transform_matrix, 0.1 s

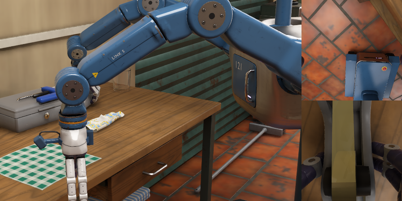R 563 -599 32, -14 -40 -91, -90 43 -5, 52, tips 0 -38 145, 12 30 147, -12 31 146. L 661 224 69, 0 0 -100, 0 -100 0, 126, tips 0 75 145, 12 -74 147, -12 -74 147. Camera 717 1201 567, -21 -93 -29, -98 22 1
right matrix: -0.409 -0.901 -0.142 0.563 -0.811 0.430 -0.397 -0.599 0.419 -0.047 -0.907 0.032; gripper: 0.052; thumb: 0.000 -0.038 0.145; index: 0.012 0.030 0.147; middle: -0.012 0.031 0.146
left matrix: 1.000 0.001 -0.001 0.661 0.001 -1.000 0.002 0.224 -0.001 -0.002 -1.000 0.069; gripper: 0.126; thumb: 0.000 0.075 0.145; index: 0.012 -0.074 0.147; middle: -0.012 -0.074 0.147

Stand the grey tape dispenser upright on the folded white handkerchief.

right matrix: -0.417 -0.897 -0.145 0.552 -0.803 0.438 -0.404 -0.590 0.426 -0.052 -0.903 0.059; gripper: 0.037; thumb: 0.000 -0.011 0.138; index: 0.012 0.007 0.140; middle: -0.012 0.007 0.139
left matrix: 1.000 0.001 0.002 0.660 0.001 -1.000 0.001 0.225 0.002 -0.001 -1.000 0.070
